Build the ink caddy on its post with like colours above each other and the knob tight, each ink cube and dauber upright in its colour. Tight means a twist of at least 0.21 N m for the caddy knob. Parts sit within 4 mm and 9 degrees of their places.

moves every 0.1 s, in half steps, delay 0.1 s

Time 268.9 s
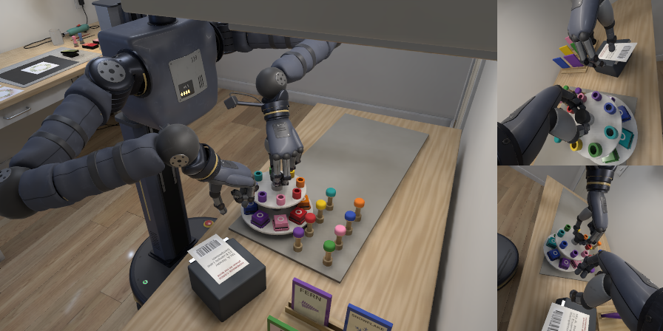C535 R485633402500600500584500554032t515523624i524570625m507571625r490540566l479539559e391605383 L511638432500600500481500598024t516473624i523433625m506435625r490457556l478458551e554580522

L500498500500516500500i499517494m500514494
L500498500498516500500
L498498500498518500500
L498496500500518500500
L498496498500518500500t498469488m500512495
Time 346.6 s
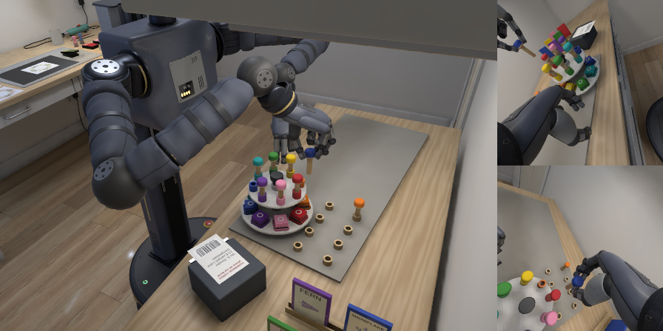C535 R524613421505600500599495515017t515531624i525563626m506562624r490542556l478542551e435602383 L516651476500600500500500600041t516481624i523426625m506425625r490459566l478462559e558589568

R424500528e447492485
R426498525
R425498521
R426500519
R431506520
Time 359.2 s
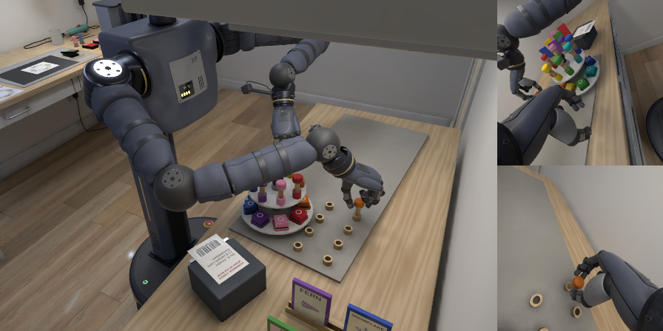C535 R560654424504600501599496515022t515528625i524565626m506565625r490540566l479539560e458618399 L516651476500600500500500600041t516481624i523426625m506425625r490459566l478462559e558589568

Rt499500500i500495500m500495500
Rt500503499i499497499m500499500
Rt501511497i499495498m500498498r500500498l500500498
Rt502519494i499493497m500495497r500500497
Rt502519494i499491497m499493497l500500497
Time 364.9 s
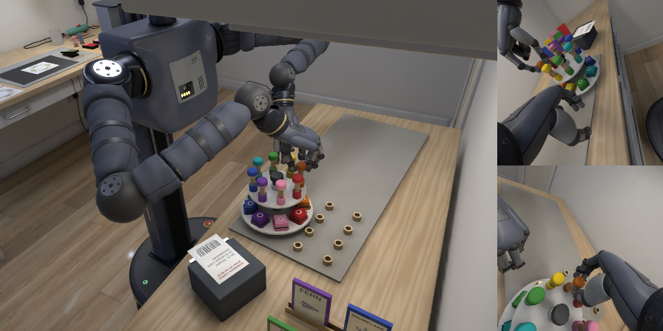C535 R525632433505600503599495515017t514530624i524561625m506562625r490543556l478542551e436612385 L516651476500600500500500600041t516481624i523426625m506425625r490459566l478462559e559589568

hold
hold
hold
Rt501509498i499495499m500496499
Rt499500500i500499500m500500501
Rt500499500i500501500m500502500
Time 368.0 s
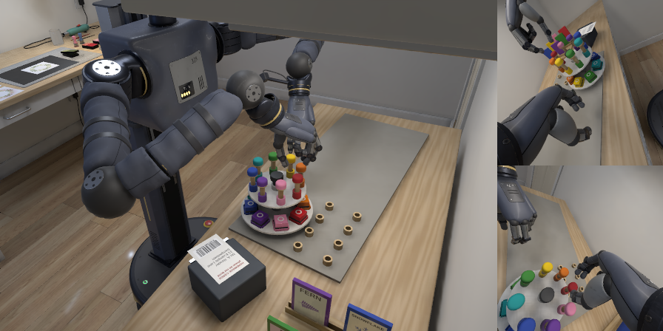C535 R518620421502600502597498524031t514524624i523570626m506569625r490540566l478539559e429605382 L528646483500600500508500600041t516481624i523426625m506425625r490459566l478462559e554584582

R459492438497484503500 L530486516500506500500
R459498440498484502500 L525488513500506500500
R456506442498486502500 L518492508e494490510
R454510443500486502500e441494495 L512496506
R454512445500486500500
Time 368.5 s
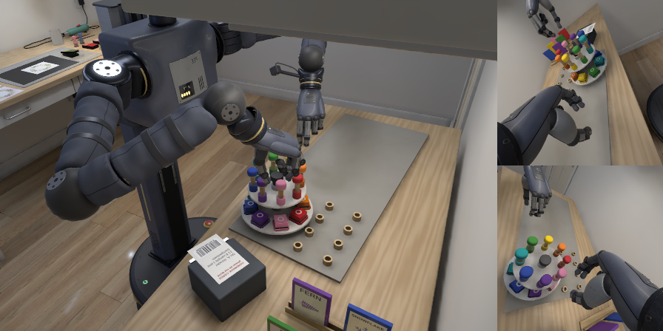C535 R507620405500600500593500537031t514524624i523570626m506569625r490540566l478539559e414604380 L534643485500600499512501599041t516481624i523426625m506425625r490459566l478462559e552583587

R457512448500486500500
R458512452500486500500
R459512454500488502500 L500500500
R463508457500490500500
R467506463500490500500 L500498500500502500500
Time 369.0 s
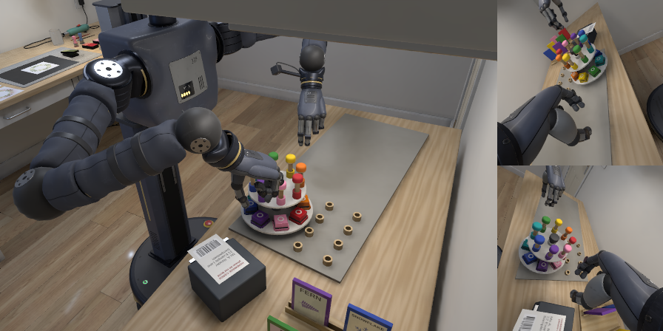C535 R496623393500600500588500548031t514524624i523570626m506569625r490540566l478539559e402603380 L534643486500600500512500599041t516481624i523426625m506425625r490459566l478462559e552583587

R475504473500492500500
R486504483 L500500500
hold
hold
hold
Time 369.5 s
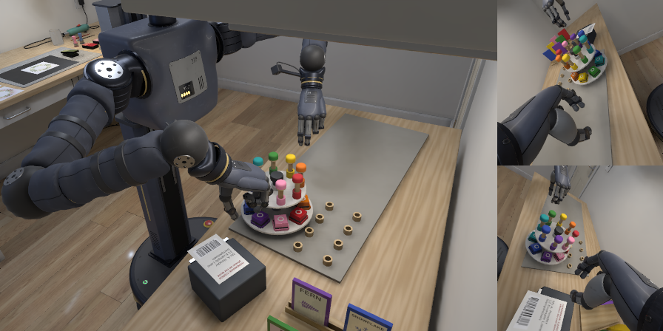C535 R492624388500600500586499551031t514524624i523570626m506569625r490540566l478539559e399603380 L534643485500600500513500599041t516481624i523426625m506425625r490459566l478462559e552583587

hold
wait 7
R498500500
hold
hold
hold
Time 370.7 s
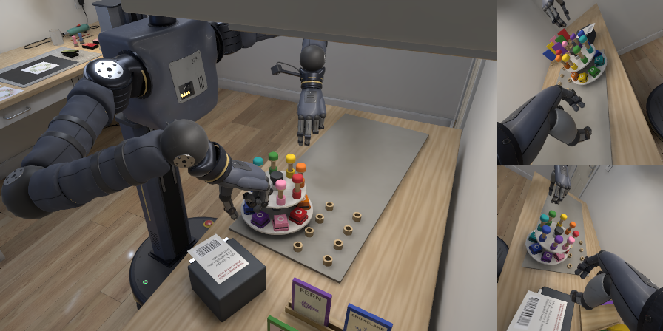C535 R492624388500600500586500551031t514524624i523570626m506569625r490540566l478539559e399603381 L534643485500600500513500599041t516481624i523426625m506425625r490459566l478462559e552583587

done
